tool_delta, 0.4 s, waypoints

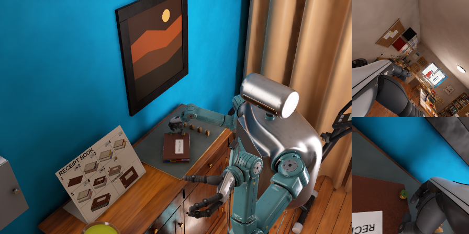R -37 1283 1596, 0 100 0, -75 0 66, 14, tips 17 27 107, 17 67 108, 6 43 74. L 17 728 636, -99 0 -11, -11 0 99, 96, tips 15 12 123, 21 -106 124, 4 -106 125. Base. Camera 1339, -2 59 81, 100 3 0

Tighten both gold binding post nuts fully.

R525529501499500472499t500500500i500500500m500500500 L500500500 B500500500
